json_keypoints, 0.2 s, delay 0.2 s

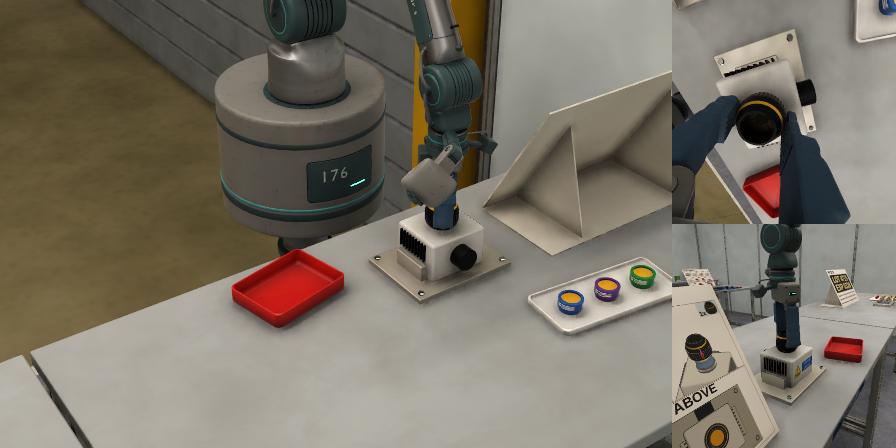R 506 -4 111, 0 -1 -100, 87 -50 0, 55. Base. Camera 1738 -910 1082, -73 42 -54, 50 86 -1
{"arm": {"points": [506.4, -2.6, 230.9, 473.8, 15.0, 110.8, 538.6, -22.0, 111.0]}, "base": [0.0, 0.0, 0.000]}

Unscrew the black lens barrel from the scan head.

{"arm": {"points": [509.4, 6.7, 233.8, 477.5, 13.6, 113.8, 540.6, -1.0, 113.7]}, "base": [0.1, 0.2, 0.000]}
